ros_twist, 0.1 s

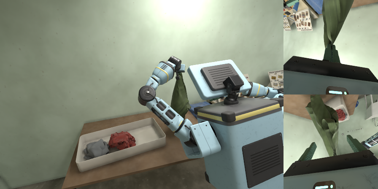R 413 -154 382, 34 87 -36, -93 37 0, 100. L 516 66 605, 64 -55 -54, 65 76 0, 3. Base. Camera -428 635 906, 89 -23 -40, -29 -95 -9

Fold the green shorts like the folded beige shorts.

right_twist: {linear: {x: 0.000, y: 0.000, z: 0.000}, angular: {x: 0.00, y: 0.00, z: 0.00}}
right_gripper: {position: 0.100}
left_twist: {linear: {x: 0.000, y: 0.000, z: 0.000}, angular: {x: 0.00, y: 0.00, z: 0.00}}
left_gripper: {position: 0.001}
cmd_vel: {linear: {x: 0.000, y: 0.000}, angular: {z: 0.00}}
